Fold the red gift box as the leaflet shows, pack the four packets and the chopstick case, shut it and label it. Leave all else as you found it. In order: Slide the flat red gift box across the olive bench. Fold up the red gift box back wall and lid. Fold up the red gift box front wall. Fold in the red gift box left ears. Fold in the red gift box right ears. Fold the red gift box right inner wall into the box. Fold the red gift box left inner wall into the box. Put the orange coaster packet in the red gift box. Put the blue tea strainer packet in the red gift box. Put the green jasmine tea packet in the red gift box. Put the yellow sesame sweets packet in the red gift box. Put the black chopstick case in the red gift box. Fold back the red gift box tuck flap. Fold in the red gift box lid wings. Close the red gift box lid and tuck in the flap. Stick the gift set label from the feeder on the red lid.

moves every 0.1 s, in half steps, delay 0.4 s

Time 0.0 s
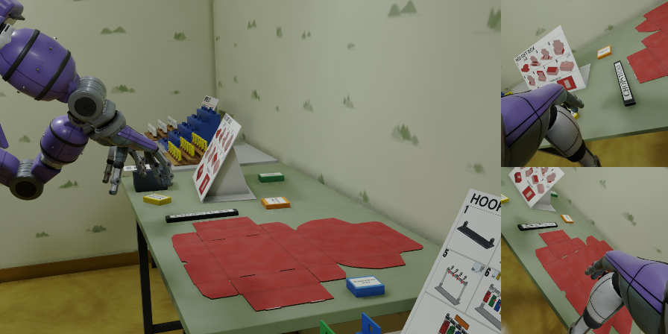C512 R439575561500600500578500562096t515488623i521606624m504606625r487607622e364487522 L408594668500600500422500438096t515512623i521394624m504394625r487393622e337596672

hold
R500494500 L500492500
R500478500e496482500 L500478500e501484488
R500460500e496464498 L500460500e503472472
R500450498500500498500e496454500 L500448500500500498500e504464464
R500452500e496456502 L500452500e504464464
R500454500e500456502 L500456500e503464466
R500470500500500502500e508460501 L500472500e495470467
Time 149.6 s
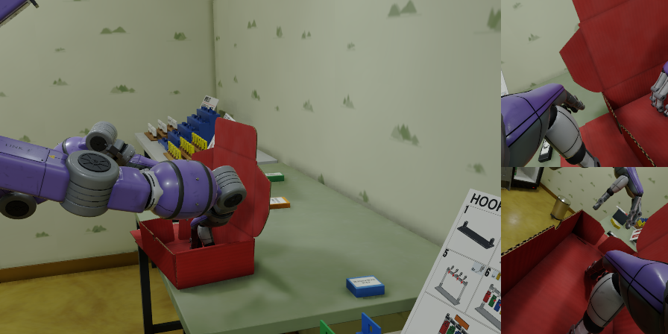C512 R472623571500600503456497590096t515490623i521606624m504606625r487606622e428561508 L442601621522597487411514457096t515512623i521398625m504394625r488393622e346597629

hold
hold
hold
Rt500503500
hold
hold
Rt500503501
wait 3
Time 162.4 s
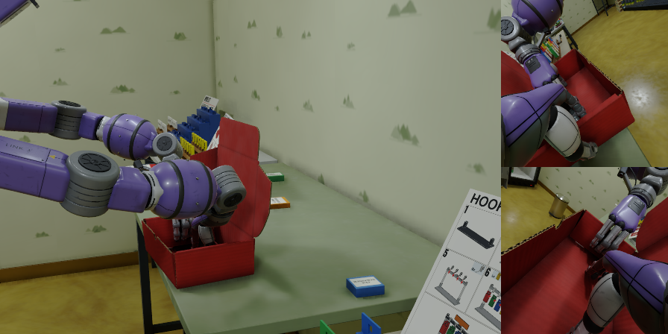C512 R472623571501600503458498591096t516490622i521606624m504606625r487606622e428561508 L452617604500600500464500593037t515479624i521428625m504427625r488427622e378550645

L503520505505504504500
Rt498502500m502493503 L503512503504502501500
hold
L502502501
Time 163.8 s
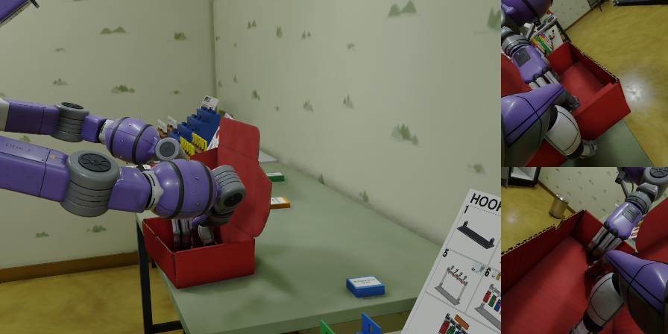C512 R472623571501600503458497591096t515491623i521606624m504607626r487606622e428561508 L452622605499600502467498594032t515476624i521428625m504430626r488432622e379552643

Rm502493502 L501500504485500495500t500497500
L502500499506500502500t499497500
L503504497524498509500t499501500r500502499
L503506497534498512500t501489497i500507499m500504499r500503499
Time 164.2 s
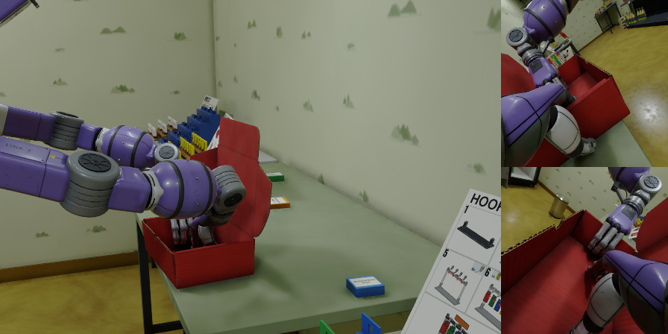C512 R472623571501600503458498591096t515491623i521606624m504606625r487606622e428561508 L451621606507598480468521592029t516472624i521428625m504429625r487432622e374559645

L505506497534500512500t502476491i500515496m500508497r500504499
L504504501515500507500t504466485i500521494m500511497r500505499
L501502502494500498500t503469486r501505499
L500500506477500493500t503469486r501505499
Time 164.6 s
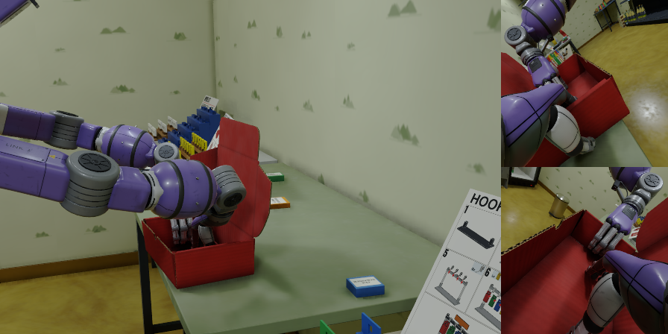C512 R472623571501600503458498591096t515490623i521606624m504606625r487606622e428561508 L451622606503600493467507594026t515470624i521429625m504429625r487433622e376555644

L501498504468500488500t503470486i499517495m500507498r500505499
L502496501468500488500m500506498r500504499
L503496497474500490500t503474488i499512496m500506499
L504496493496500499500i500513495m500505499
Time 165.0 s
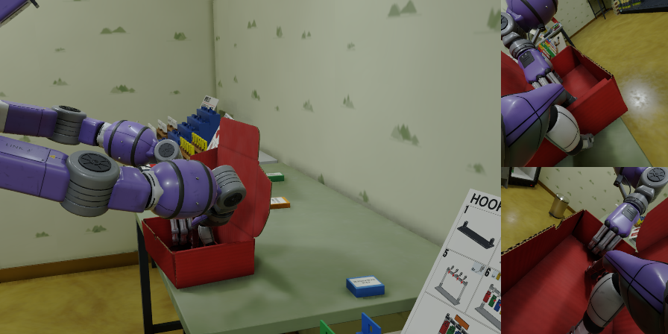C512 R472623571501600503458498591096t515490623i521606624m504606625r487606622e428561508 L451622607502600493467507594012t515463622i521436624m504436624r488437621e376555644

Rm501495502 L505496489520502508500t503474487r500501500
L506498487532502512500t503474487
Rm501496502 L506498487532500512500
Lr500501500
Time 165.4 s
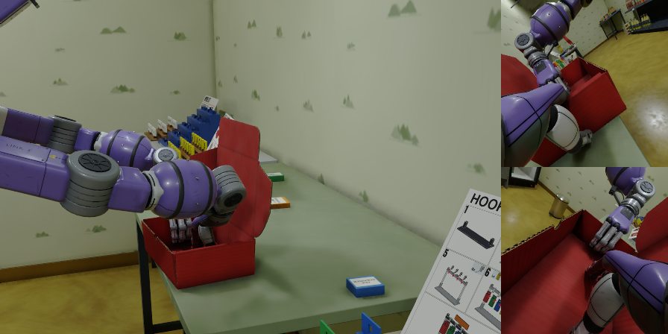C512 R472623571501600503458497591096t515490623i521606624m505605625r487606622e428561508 L451622608507598480467522592004t516459622i521440624m504440623r488440620e373559645

L504500493502502501500
L503500497483502493500m500504498r500501500
R495526494t500502501m501497503 L502498499470500489500r500502500
L502498499464500489500
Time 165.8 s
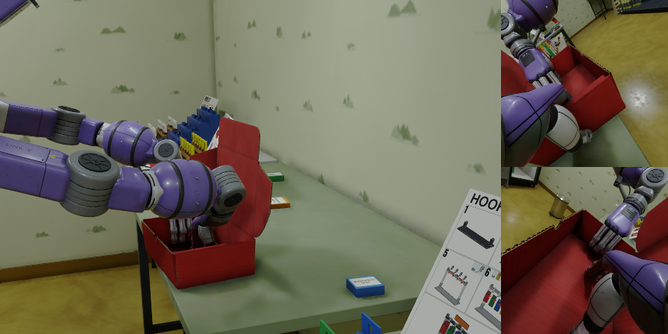C512 R472623571501600503458497591096t515490623i521606624m504605625r487606622e428561508 L451622607500600500466500594004t516460622i522441623m504441623r488441620e377553644

L502498499464502487500
Rt501502500 L503498497476500491500m500505497r500503499
Rm501498502 L504496495489500497500
hold
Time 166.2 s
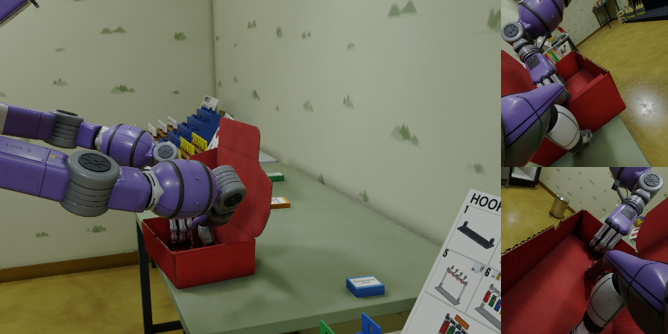C512 R472623571501600503458497591096t515490623i521606624m504605626r487606622e428561508 L451622608506598483467518593004t516459622i522440624m504441623r488441621e374558645

Rt501502501m501498501
hold
hold
Rm501499502
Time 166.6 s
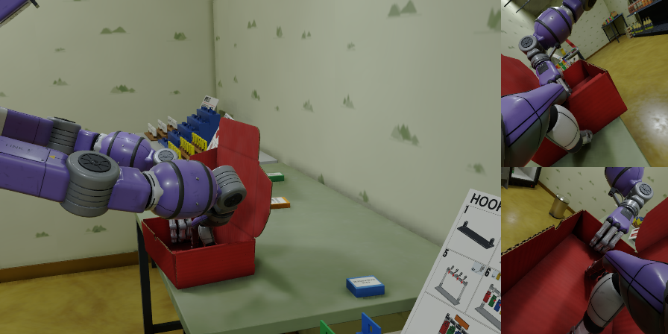C512 R472623571501600503458497590096t515491623i521606624m504606626r487606622e428561508 L451622607509596475468527591004t516460622i522441623m504441623r488442621e373561645

Rm501499502
Rt502501500 Lt502474487i499511496r501503499
hold
Rm501499502
L504498495
Rm500500501
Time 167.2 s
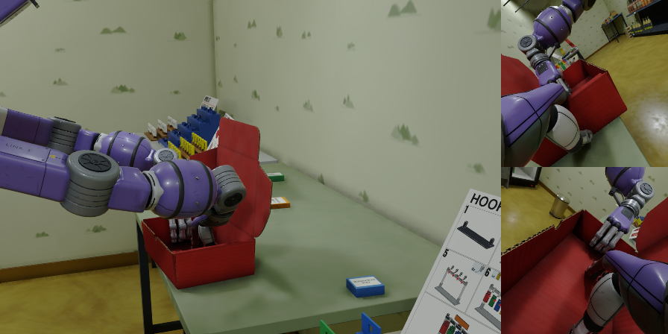C512 R472623571501600503457498590096t515491623i521606624m504606625r487606622e428561508 L451622607509596475468526591004t516460622i521441623m504441623r488442621e373561645

hold
hold
hold
hold
Lm501505497r500504498
Rt503502501
Rm501501502
Lt502475488
Rt503501500
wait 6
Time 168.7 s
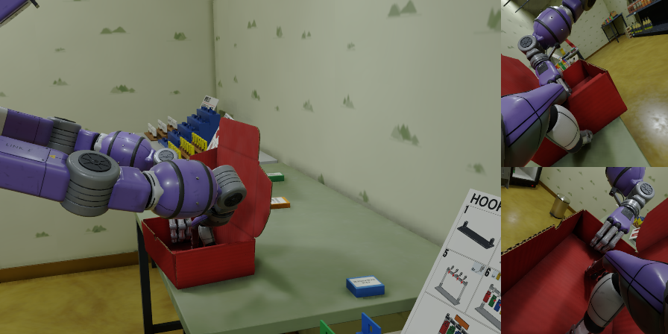C512 R472623571501600503457498590096t515491623i521606624m504606625r487606622e428561508 L451622607509596475468526591004t516460622i521441623m505441622r488442620e373561645

Rm501501501
Li499510497m500506497r500505498
hold
Rm501502501
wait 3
Rt503501500 L505498491510500503500
L505498489525500508500
L506498487530500511500
Rm500502502 L506500487530500511500e528458492
L505500489521500506500t501475488r501504498
L505500491504500501500i499508497
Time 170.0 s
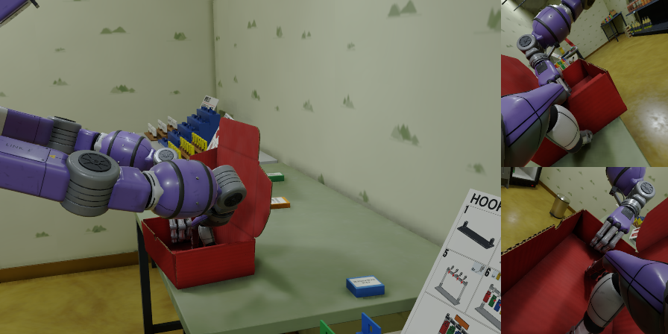C512 R472623571501600503457498590096t516491623i521606624m504606625r487606622e428561508 L451622607506598482467519592004t516460622i521441624m505442622r487443620e374558645

L504500495485500495500
L502500499470500489500t502473487r501504498
L501498498462500486500
Rm501502501 L502498499462500486500
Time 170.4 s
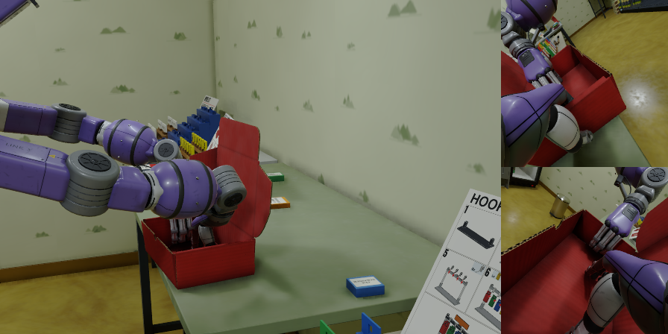C512 R472623571501600503457497590096t516491623i521606624m504606626r487606622e428561508 L451622607500600500466500594004t515461623i521442624m505443622r488444620e378552644

L503498497476500491500
L504498493489500495500t502474488
Lt502475488
Rt501501501
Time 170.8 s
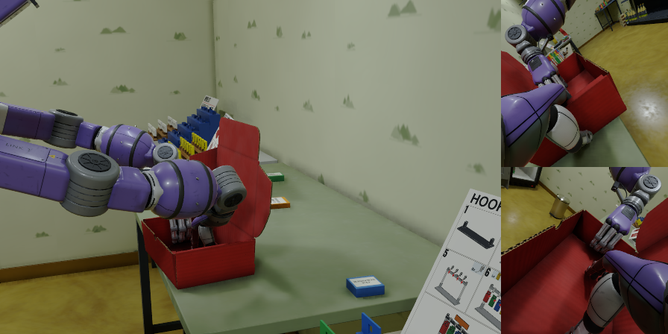C512 R472623571501600503457497590096t516491622i521606624m504606626r487606622e428561508 L451622607507598480467521592004t515461623i520442624m505442622r488443620e373559645

Rm500502500 Lt502474488
Rt501501500
Rt501501500
hold
hold
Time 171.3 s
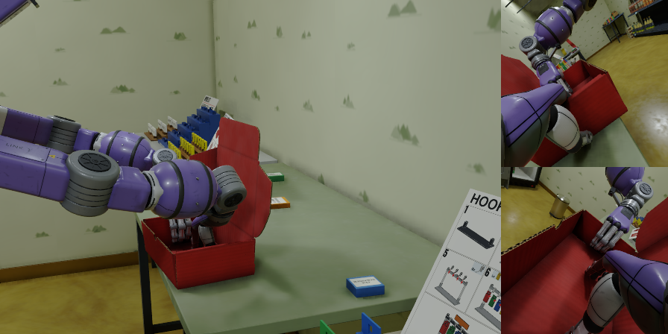C512 R472623571501600503457498590096t516491623i521606624m504606626r487606622e428561508 L451622607509596475467527590005t515462623i520442624m505442622r488443620e372560645

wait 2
Rt501501500
Rt500503502i500499500m501500502 Lt502475489i500507498
R497510497t499514503i500494501m500493501r500494500 L504494493500502500500t501487496i500503499m500503499r500502499
R499488498t499518502i500489501m500487501r500489500 L505488491508502502500t500501500i500500499m500499500r500499500
R496452501t500514500i500491499r500489500 L505480491513500504500i500499500
R491416501t500508499i500494499m500488500r500489500 L502476499517500505500t500502500i500499500m500499500r500499500
R480396504499500498500t500508499i500493499m500489499r500489500 L500482500513500504500
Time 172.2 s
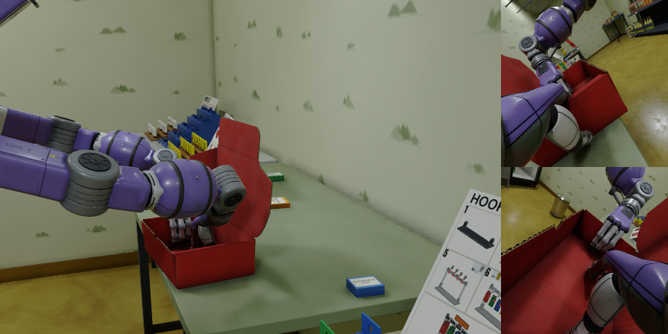C512 R472623571501600502457498590096t516491623i521603625m504606625r487606622e428561508 L451622607509596475467527591005t515462623i520442624m505442622r488443620e373559645

R472396508501500496500t500512500i500489500m500488500r500489500 L500492500506500502500
R452422521507502492500t500513500i500489500m500488500r500489500
R425448540513504485500t500510500i500488500m500488500r500488500 Lt500499499
R404474548516504482500t500508500i500488500m500488500r500488500
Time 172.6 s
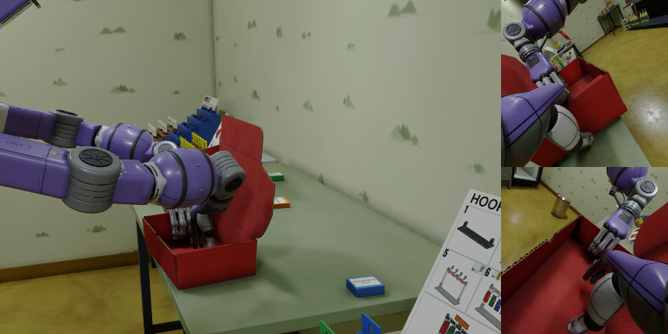C512 R471610571501600499457501590068t515508624i521592625m504591625r487592622e431556500 L451618606505599486467515593009t515464623i520439624m505440623r488441620e374554646

R396488552519502479500t500501500i500488500m500490500r500489499
R401494549519502479500t500502500i500495500m500495500r500494499
R414492543518502482500t500499500m500499500r500496500
R441494528512502489500t501514497i500493498m500496499
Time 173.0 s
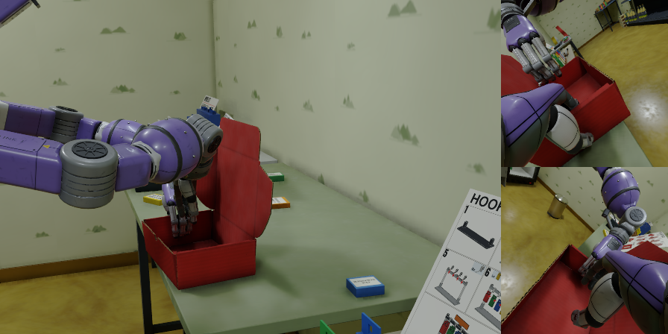C512 R459595577511599505459500591039t515522624i521577626m504576625r487577622e431554489 L451617606505599487467514593009t515464623i520439624m505440623r488441620e374554646

R473496513t500501500i500498500m500499500r500499500
Rt500506499i500496499m500497499
Rt499495501i500502501m500501500
Lt499499500
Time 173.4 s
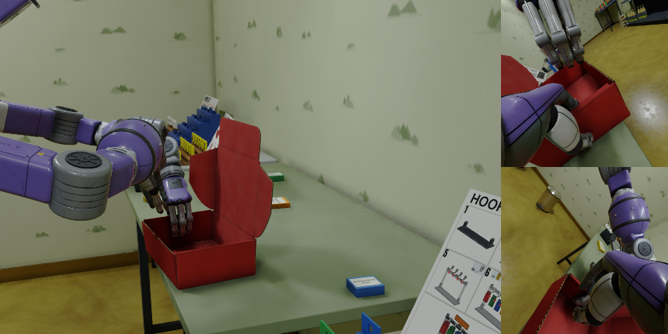C512 R440593587525595517460494592030t515524624i521569625m504569625r487568622e430557486 L451617606505599487467514593009t515464622i520439624m505440623r488441620e374554646

Lm500501499
R500502500 Lm500502499
R500504500 L497498497t500498500
hold
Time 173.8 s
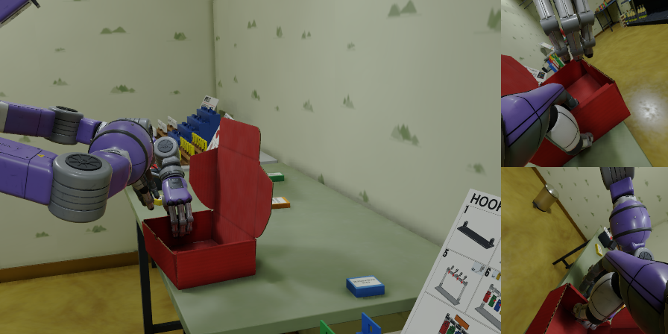C512 R438593588526595518461494592023t515529624i521566625m504567625r487568621e430557486 L451617606505599487467514593009t515464622i520439624m505440623r488441620e374554646

R501502498 Lt500497499m500502500
hold
Li500501500
Lt501503501i501498501m499496502r499499501
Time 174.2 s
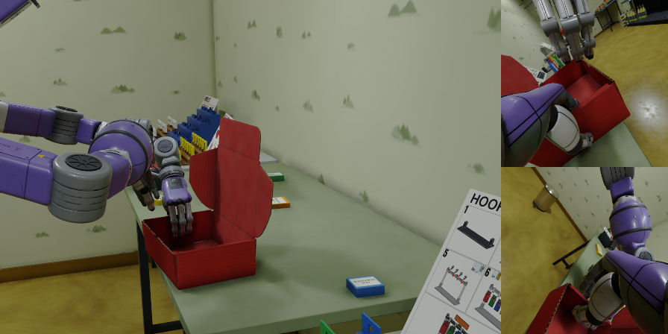C512 R438593588526595518461494592026t515526624i521567626m504567625r487568621e430558486 L451617606505599487467514593009t514464623i520439624m505441622r488441620e374553647

Lt501504501i501501501m499495502r499502501
Lt500504502i501502501
Lt500503501i500503500m500498501r500504501
L500502500502500501500i500505500r500504500
L500502500510500503500i500505500r500505500
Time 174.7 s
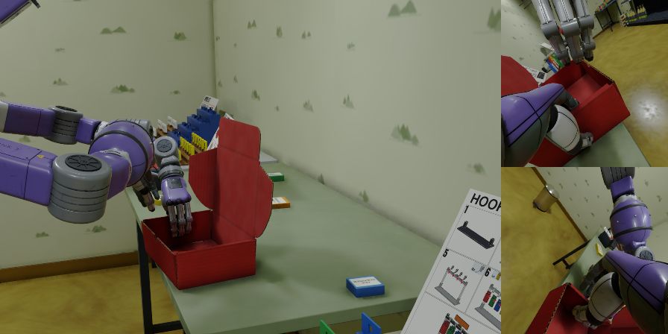C512 R439593588526595518461494592026t515526624i521567626m504567625r487568621e430558486 L451617606505599487467514593011t515465623i520438625m504439624r488440621e374553647

R499502502 L501504498519500508500i500505500r500501500
R500508506 L499506496526500510500i500505500
R502514513 L501508496530500511500t500494499i500503499m500502500r500499500
R504518516 L501510498522500509500t502480493i499510495m500506498r500502499
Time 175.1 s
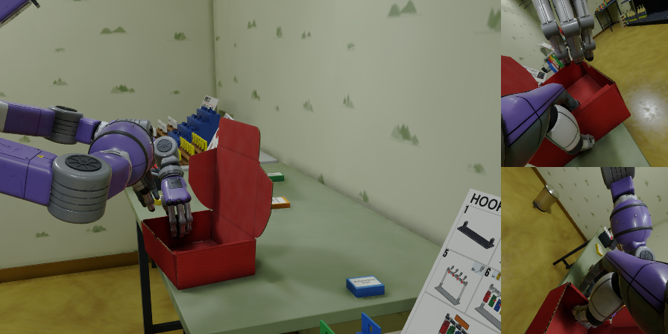C512 R439593588526595518461494592026t515526624i521567626m504567625r487568621e430558486 L451617606505599488467513593014t515468624i521442625m504436625r487445622e374553647

R504522516 L501514498515500505500t504468486i499516491m500509496r501504498
R503522518 L498518499510500503500t504466484i499519491m501509496r501504498
R503518518 L498522499506500502500i499520491r501504498
R503518518 L498530499505502504500r500503499
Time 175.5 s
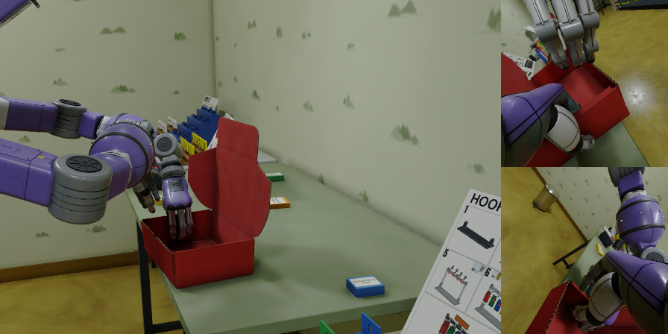C512 R439595590526595518461494592026t515526624i521567626m504567625r487568621e430559488 L451619606497600507467493594011t515468624i521446626m504437625r487445622e379548644

R504518516 L498536501i500519491
R505512512
R505506506 L498530501501500502500
hold
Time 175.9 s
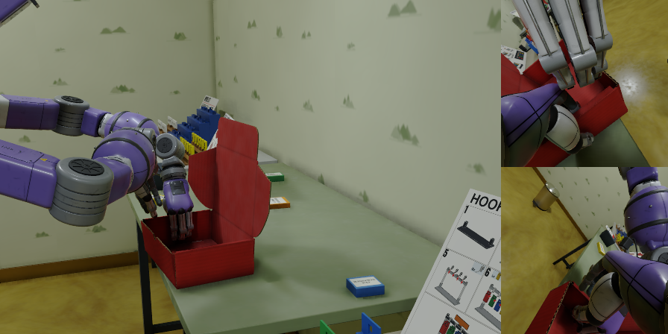C512 R439599593526595518461494592026t515526624i521567626m504567625r487568621e429561492 L451619606496599513466486593004t515464623i519446625m505445622r488447620e381547643

hold
hold
hold
R506500502
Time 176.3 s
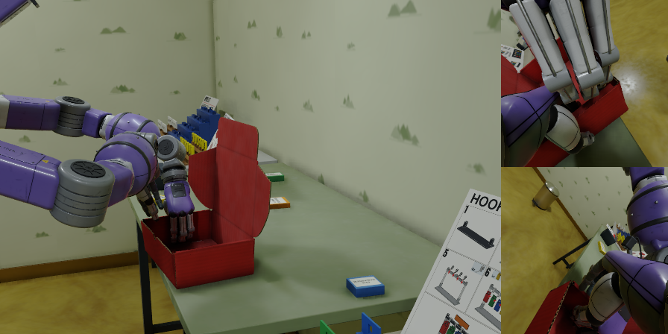C512 R439601595526595518461494592026t515526624i521567626m504567625r487568621e429562493 L451621606496599514466485593004t517465624i522447624m505446621r488448620e381547642

hold
hold
hold
R499506504
R496512507
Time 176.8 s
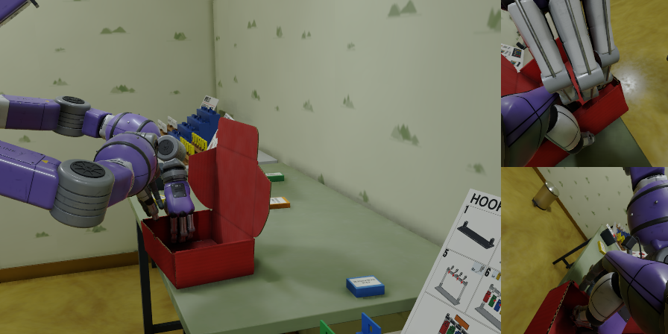C512 R440601595526595518461494592026t515526624i521567626m504567625r487568621e429562493 L451621606495599514466485593004t517465624i522447624m505446621r488448620e381547642

R496516505
R498518501
R500524500
R501526498i501503501
R502514494i501505501
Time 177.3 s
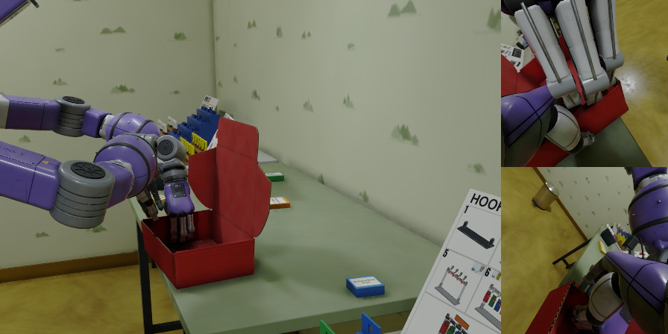C512 R439602596526595518461493592025t515526624i521565625m504567625r487568621e429563494 L451621606496599514466485593004t517465624i522447624m505446621r488448620e381547642

R503500490i502506502
R502478486
R504456478i502503501
R508448454i500499500 L494520500496502501500
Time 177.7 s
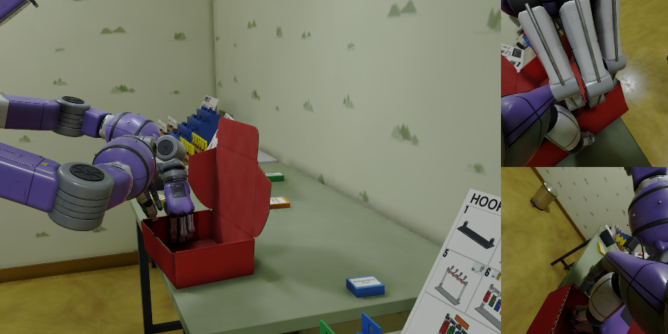C512 R439603596526594519461492592025t515526624i520565625m504567625r487568621e428563493 L451621606496599514466485593004t517465624i522447624m505446621r488448620e381547642

R511450430499502502500i499498499 L496512501492502500500
R522460415500506508500e497474422 L496506499489502497500
R532470409500510513500e490478422 L499500498489502497500
R543480408499514516500e485484426 L499500498
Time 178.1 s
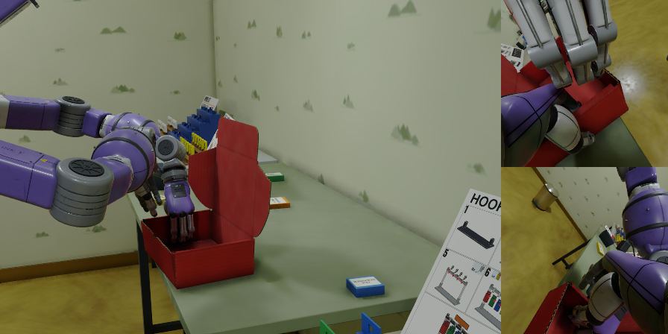C512 R439595590526595518461493592027t515526624i522570626m504567625r487568621e429560488 L451621606496599513466486593004t517465624i522447624m505446621r488448620e381548642

R551486409499516518500 Lr501504498
R553488409500518521500
R549488408500518521500
R549486406499518518500
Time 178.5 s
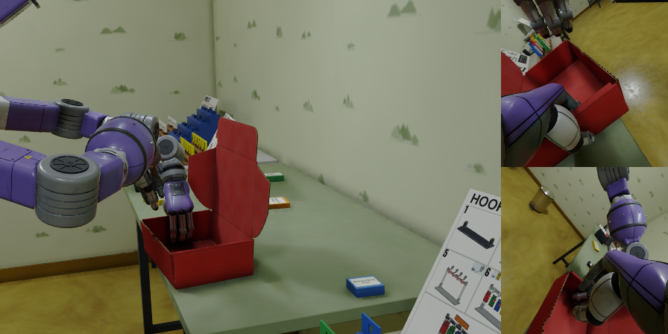C512 R445588571520597517468491594026t515526624i521568625m504567625r487568621e428555471 L451620606498600507467493594004t517464624i523446625m505445622r488447621e379549643

R550486404499518518500
R545486413499516518500
R538488430500512515500
R522494461500508508500
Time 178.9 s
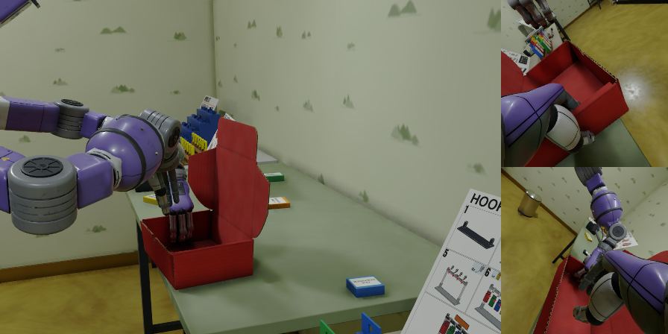C512 R456585551508599515482487598026t515526624i521568625m504567625r487568621e423553458 L451620606498600507467493594004t517464624i523446625m505445622r488447621e379549643

R508500486
hold
hold
hold
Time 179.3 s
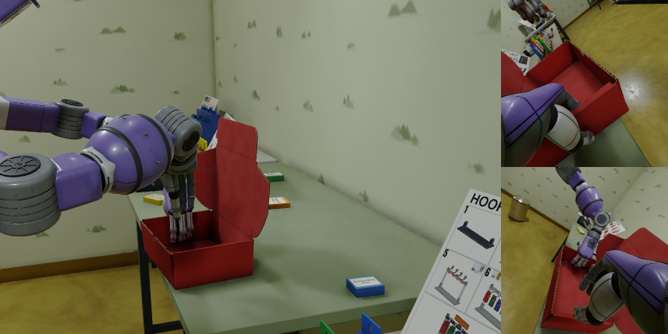C512 R463582537499599515493485599026t515526624i521568625m504567625r487568621e420551452 L451620606498600507467493594004t517464624i523446625m505445622r488447621e379549643

hold
R498500501
hold
R498500499
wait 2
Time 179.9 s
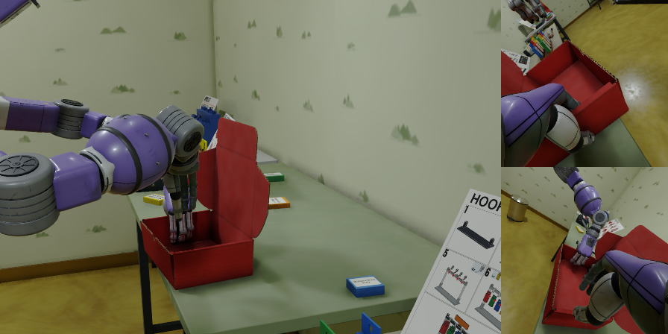C512 R463582536499599514493486599026t515526624i521568625m504567625r487568621e420551452 L451620606498600507467493594004t517464624i523446625m505445622r488447621e379549643

hold
L506502502
L511502503500502500500
L520500508500504500500
L529500513500506500500
L536502513500508500500
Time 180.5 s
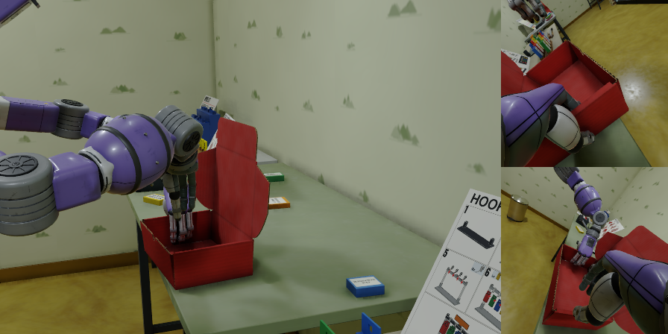C512 R463582536499599514493486599026t515526624i521568625m504567625r487568621e420551452 L451620606498600507467493594004t517464624i523446625m505445622r488447621e380549643

L538502512500510500500
L538502512500508500500
L536502511500506500500
L527502508502506499500
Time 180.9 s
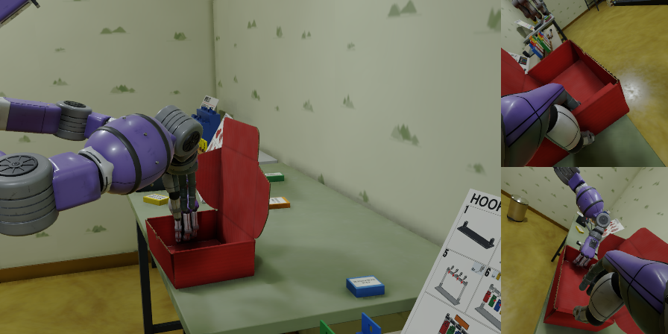C512 R463582536499599514493486599026t515526624i521568625m504567625r487568621e420551452 L455620608498600506470493595004t517464624i523446625m505445622r488447621e383550640

L518502503
hold
L502502501500500500500
hold
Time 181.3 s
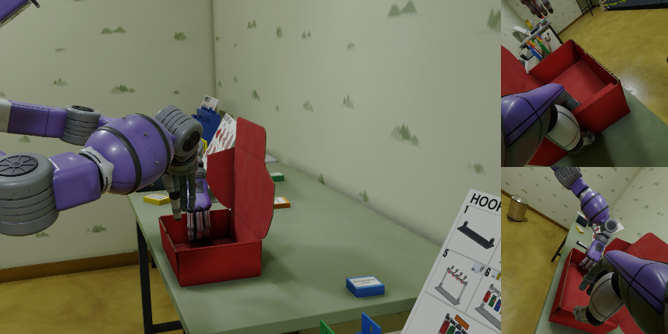C512 R463582536499599514493486599026t515526624i521568625m504567625r487568621e420551452 L464620610498600506476494597004t517464624i523446625m505445622r488447621e393552626

hold
R491484483502504499500t500496500i500504500m500504500r500504500 L498500499498502499500t502476490i497515493r500503499
R483470466508510500500t500491500i500509500m500510500r500510500 L498498499496504499500t500491497i499505498m500501499r500501500
R488474463515518500500t500486500i500514500m500514500r500513500 L496494499496506499500t500501500i501500500m500499500r500499500
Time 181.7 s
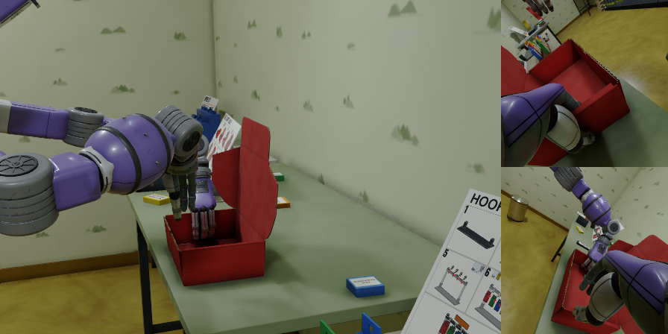C512 R463582536499599514493486599026t515526624i521568625m504567625r487568621e420551452 L465620610499600506478493597004t517464624i523446625m505445622r488446621e394552624

R501490471521524498500t500486500i500514500m500514500r500514500 L497490497496504499500t500501500i501499500m500499500r500499500
R506500479525528499500 L488476498496502501500t500502500i500499500m500498500r500498500
R509502484525530499500 L476456497494500500500i500498499m500497500r500497500
R511504485525530499500 L471430498492496498500t499506500i500493500m500493501r500492500
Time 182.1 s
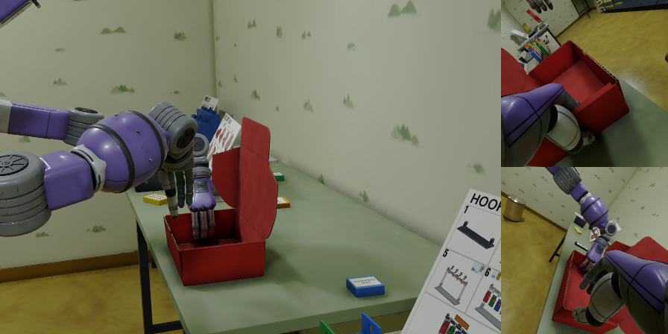C512 R460578532500598518498482598038t515520624i521574625m504574625r487574622e414549445 L465620610499600505480495598005t517465624i522445625m505445622r488446621e394553624

R511506485525528499500 L474412496489490497500t499512500i500485500m500486503r500485500
R509510484525528499500 L475404499488486498500t498515500i499482500m500483502r500481500
R508510486524530497500 L473406506488484498500t499516500i499482500m499482502r500480500
R510510488524530497500 L470428516485482495500t499514500i499485500m499482501
